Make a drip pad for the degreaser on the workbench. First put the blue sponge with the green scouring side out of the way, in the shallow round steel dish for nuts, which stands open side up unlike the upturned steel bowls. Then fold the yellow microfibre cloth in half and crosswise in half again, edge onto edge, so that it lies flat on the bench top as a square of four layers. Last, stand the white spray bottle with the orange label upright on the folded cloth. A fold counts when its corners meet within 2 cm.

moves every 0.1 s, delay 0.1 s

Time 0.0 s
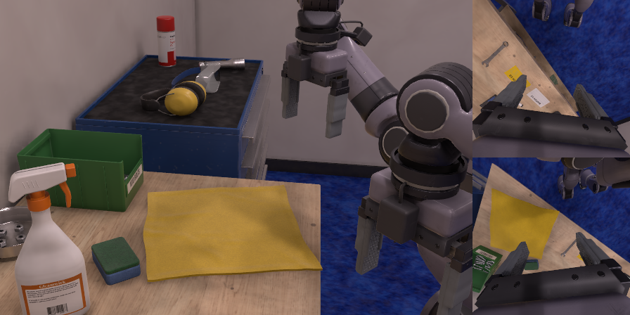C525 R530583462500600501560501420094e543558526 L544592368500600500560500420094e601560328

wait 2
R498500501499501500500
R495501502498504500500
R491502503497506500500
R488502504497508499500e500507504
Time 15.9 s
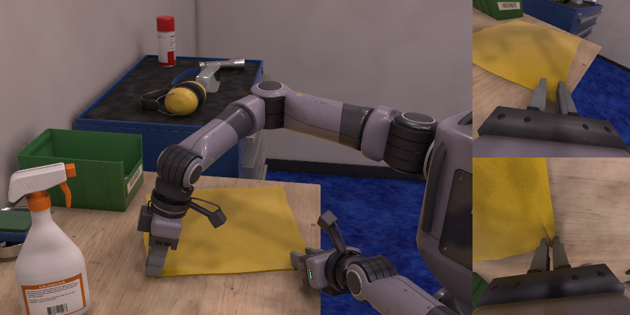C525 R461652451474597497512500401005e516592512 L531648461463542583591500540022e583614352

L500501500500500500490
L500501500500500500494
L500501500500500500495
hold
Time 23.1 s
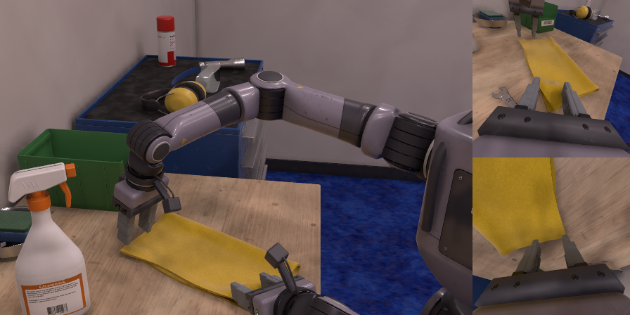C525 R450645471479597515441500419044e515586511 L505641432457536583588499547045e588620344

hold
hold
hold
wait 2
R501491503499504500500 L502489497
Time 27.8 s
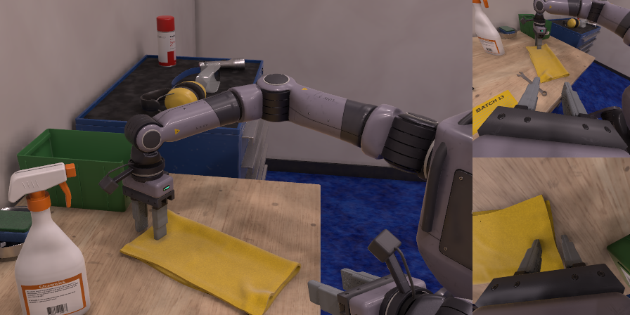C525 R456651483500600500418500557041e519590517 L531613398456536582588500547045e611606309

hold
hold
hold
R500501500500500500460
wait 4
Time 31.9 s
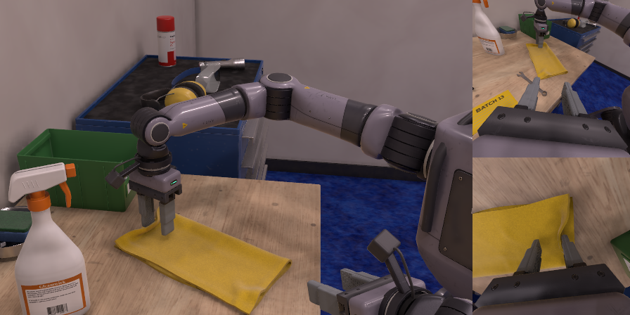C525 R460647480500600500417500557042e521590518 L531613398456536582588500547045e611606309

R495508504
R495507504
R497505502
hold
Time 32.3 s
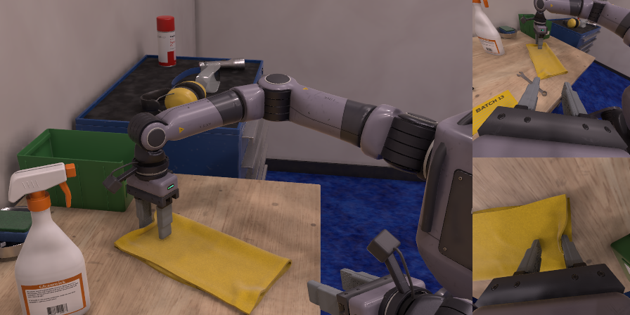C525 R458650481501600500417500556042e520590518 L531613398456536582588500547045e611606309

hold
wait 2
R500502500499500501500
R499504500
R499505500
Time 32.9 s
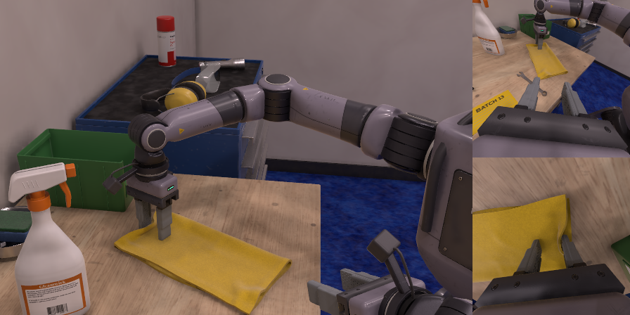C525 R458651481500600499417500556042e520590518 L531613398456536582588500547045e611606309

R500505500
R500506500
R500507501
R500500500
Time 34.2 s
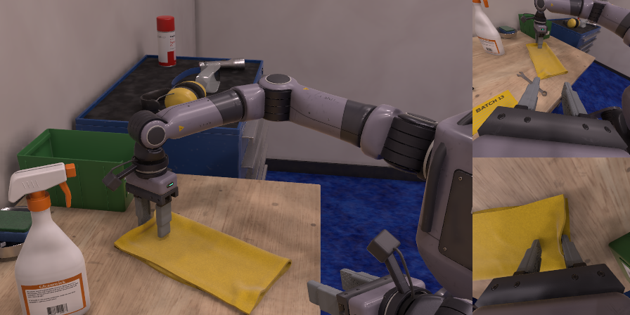C525 R458647481500600500418500557042e520590518 L531613398456536582588500547045e611606309

R499489501
hold
hold
hold
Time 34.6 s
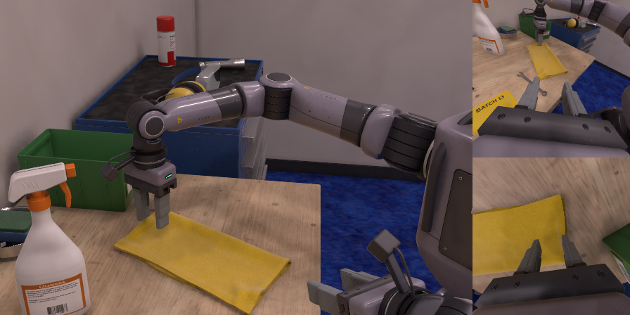C525 R457644482500600500418500557042e520589518 L531613398456536582588500547045e611606309

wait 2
R500503500
R499505500
R499505501
R499505501
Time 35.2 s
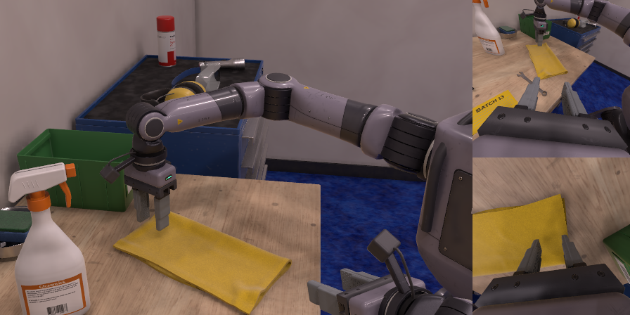C525 R457646482500600500418500557042e520589517 L531613398456536582588500547045e611606309

R499505501499499500500
R499506501
R499506501
R500505500
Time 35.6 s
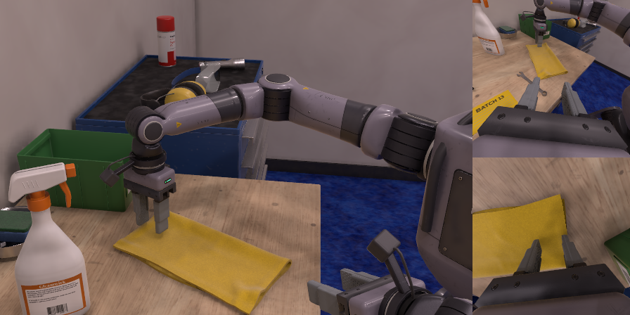C525 R457648482500600500417500556042e520590517 L531613398456536582588500547045e611606309

R500505500
R500505500
R500506500
R500505500
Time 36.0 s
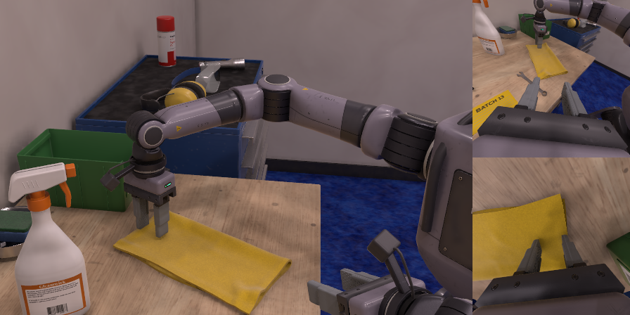C525 R457650482500600500417500556042e520590517 L531613398456536582588500547045e611606309

R500505500
R500506500
R500506500
R500500500
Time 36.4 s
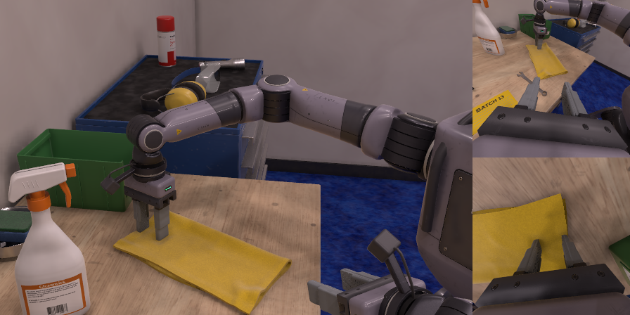C525 R457652482500600500417500556042e520591517 L531613398456536582588500547045e611606309

hold
hold
hold
hold
hold
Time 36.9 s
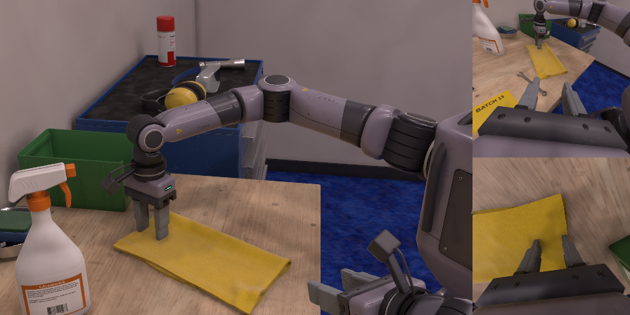C525 R457651482500600500417500556042e520590517 L531613398456536582588500547045e611606309

R500502500500500500460
R500502500500500500490
R500503500500501500490
R500503500500501499490
hold
R500503500501500500490
R500503500501500500490
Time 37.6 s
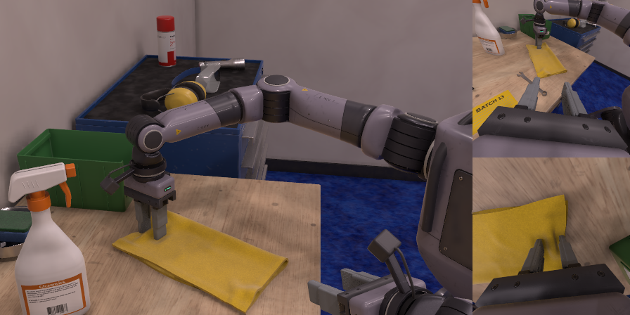C525 R457651482500600500418500557032e519590517 L531613398456536582588500547045e611606309

R500503501500500500490
hold
R500503501500500500490
R500503501500500499490
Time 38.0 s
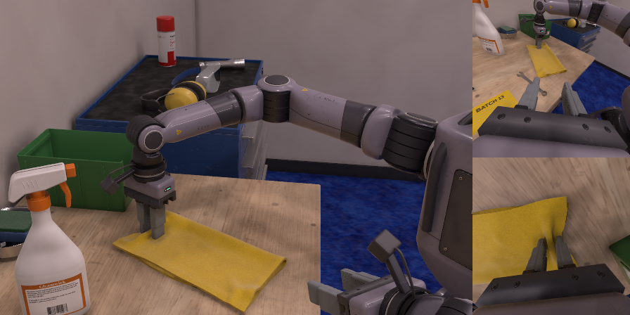C525 R457651482500600500418500557022e520591517 L531613398456536582588500547045e611606309

R500503501500500499490
hold
R501503500500500500494
R501503500500500500494
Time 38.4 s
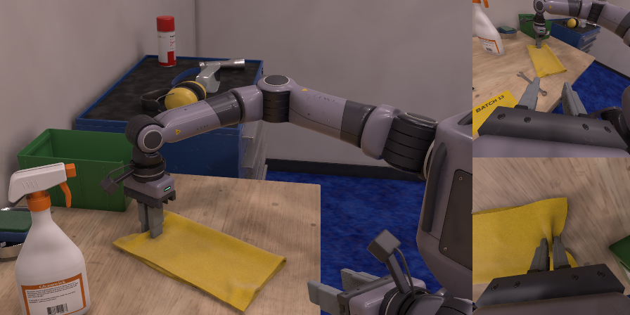C525 R457651482500600500418500557009e520591517 L531613398456536582588500547045e611606309

hold
R503496498501500500500
R509486495502500501500
R514475491502500503500
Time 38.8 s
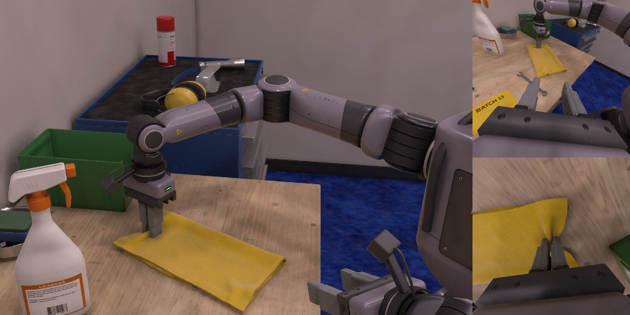C525 R458650482500600501418499557009e520590518 L531613398456536582588500547045e611606309

R518467487502499504500
R522466484504499505500
R525470483505500506500
R529476481505500507500
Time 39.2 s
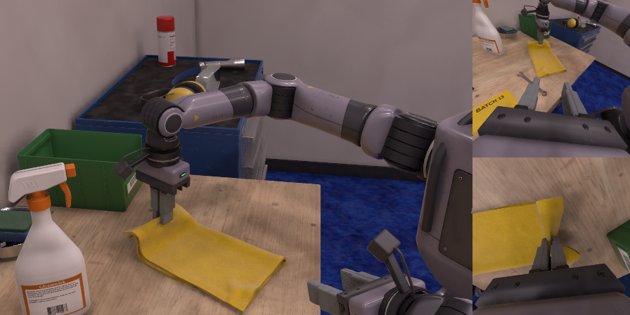C525 R466637476492600505418491556008e523590521 L531613398457536582588500547045e611606309

R531482480506500507500
R532488478506500508500
R533494476506500508500
R534502476506500508500
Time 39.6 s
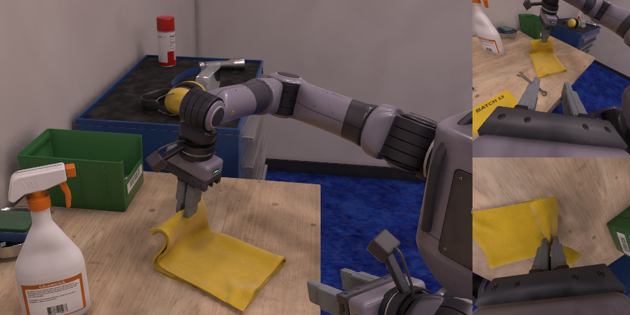C525 R479630467480597513420477555008e524590522 L531613398457536582588500547045e611606309

R533508477506500508500
R532513478506500508500e489492487
R530518480506500507500
R525519483505501507500
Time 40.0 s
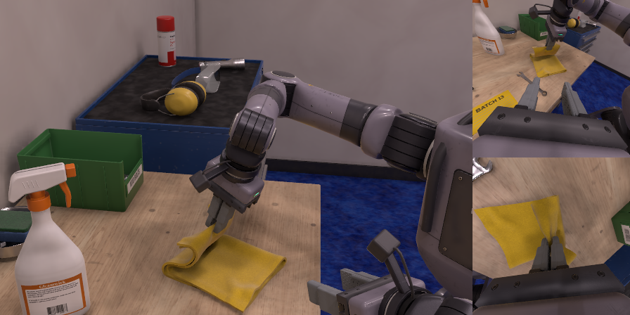C525 R493634457468592521424462552008e519587516 L531613398457536582588500547045e611606309

R520520486504501506500
R515520490503500505500
R512520492503500504500
R508516494503500503500
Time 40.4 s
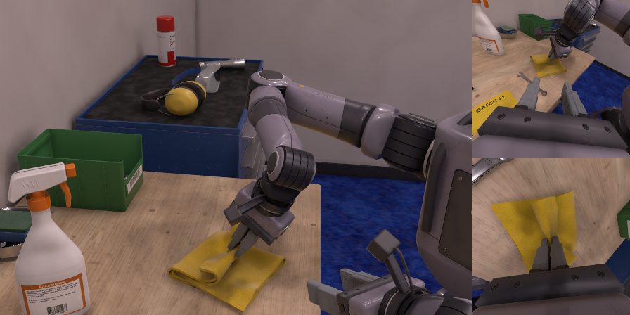C525 R501642452461588527428453550008e513586508 L531613398456536582588500547045e611606309

R503508497
hold
hold
R500500500
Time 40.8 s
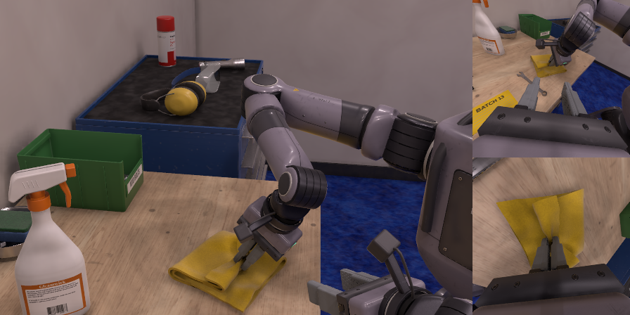C525 R502645451459587528429450549008e512586505 L531613398456536582588500547045e611606309

R501500499499498500500
R502500499499495500500
R503500498500492500500
R503500497500491501500
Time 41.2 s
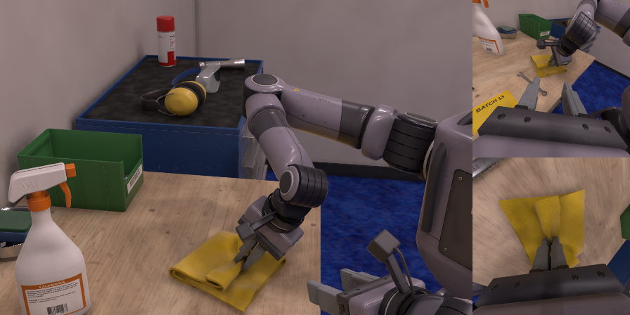C525 R503645451458587526426450546008e513587507 L531613398456536582588500547045e611606309

R503500497500492501500
R502500499500495500500
hold
hold
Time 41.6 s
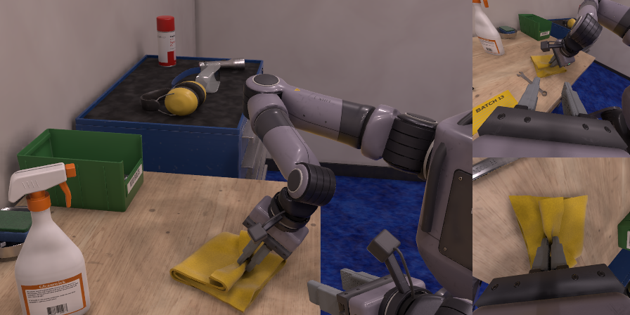C525 R504645450455587522423450539008e513587508 L531613398456536582588500547045e611606309

hold
R500500500500501500540
R500500500500501500540
R500500500500500500540
R500500500500500500540
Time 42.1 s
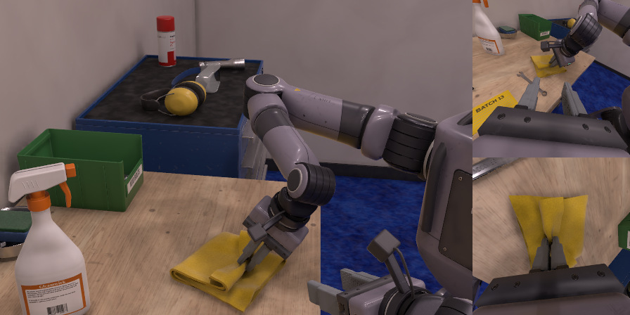C525 R504645450455587522423450539008e513587507 L531613398456536582588500547045e611606309

R500500500500500500540
R500500500500500500516
hold
hold
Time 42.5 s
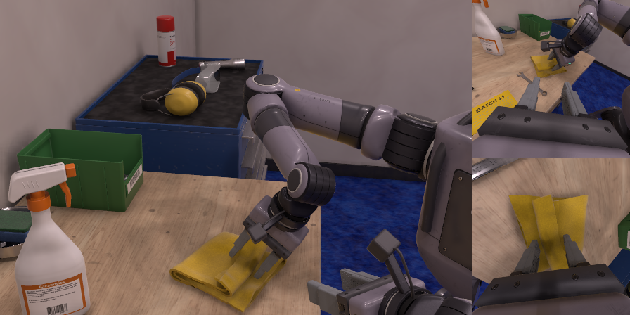C525 R504645450455587522423450539048e513587507 L531613398456536582588500547045e611606309

hold
hold
R501498499
R506489497
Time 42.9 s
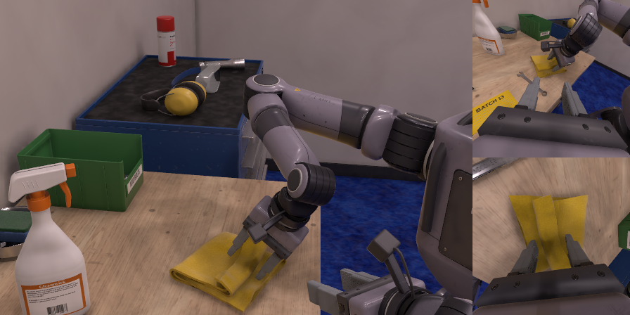C525 R504645450455587522423450539055e513587507 L531613398456536582588500547045e611606309

R511479494e497487491
R513472491
R512468491
R508464491e499479488
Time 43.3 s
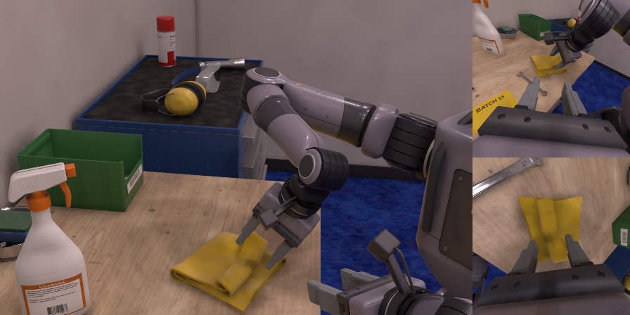C525 R509634447455586522423450539055e512581503 L531613398456536582588500547045e611606309

R504461490e502472490
R501462490e505469491
R500467492e507471495
R499480496e506482498
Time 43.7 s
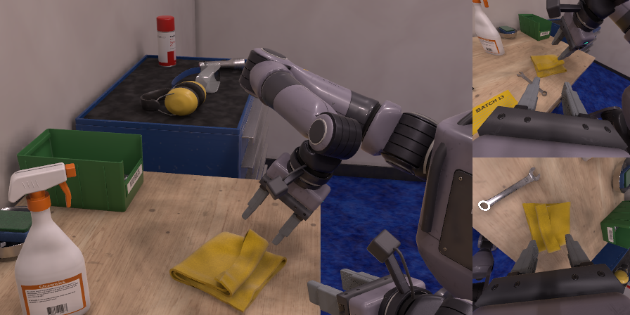C525 R510618443455586522423450539055e513569500 L531613398457536582588500547045e611606309

R499493499
hold
hold
R494506509497500495460
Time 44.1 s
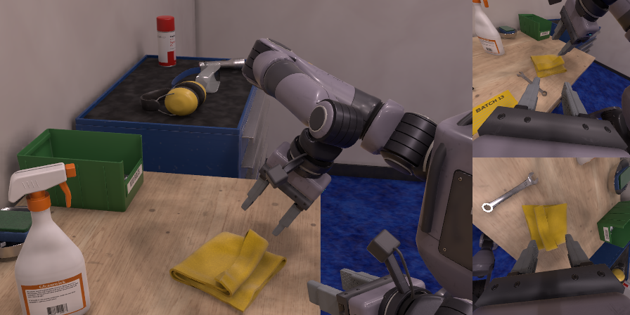C525 R509617443455587522423450539055e514567500 L531613398457536582588500547045e611606309

R487512520495500489460
R482517529493500485460
R481518531491500483500
R480518532491501483466
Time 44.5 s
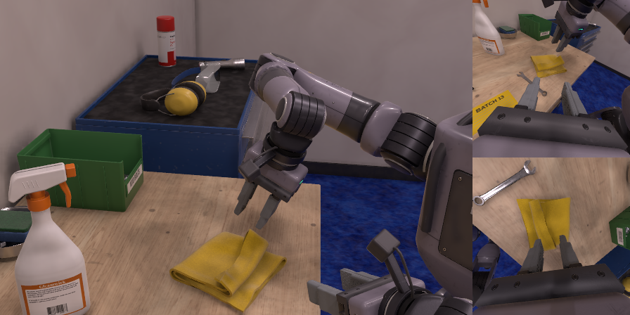C525 R503623453473596513415470543015e520582517 L531613398456536582588500547045e611606309

R480519532491501483500
R483520529492500484500
R487521525492500485500
R493523517493500488500
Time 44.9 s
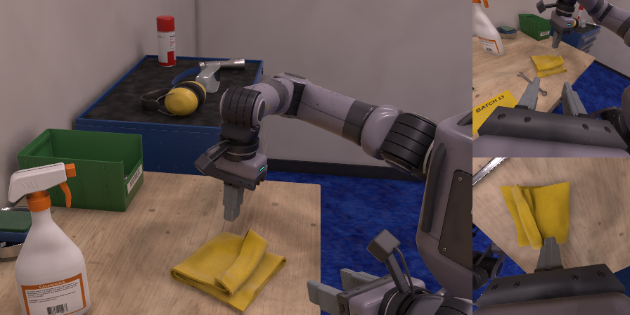C525 R496631465498600501411498546000e529593527 L531613398456536582588500547045e611606309

R499525509495500491500
R504526504496500493500
R507525501496500494500
R509518497497500496500
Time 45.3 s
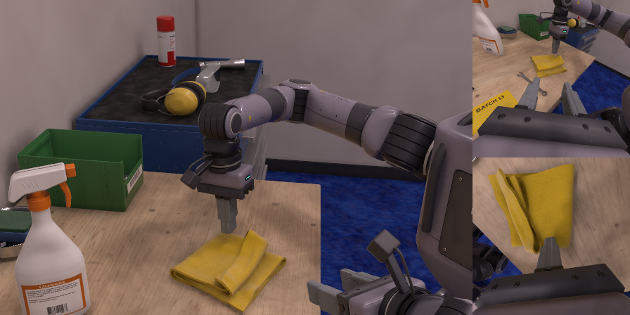C525 R497642468510599494412512546000e533596530 L531613398456536582588500547045e611606309

R512509494498500498500
R513502492
R513498491
R513496491
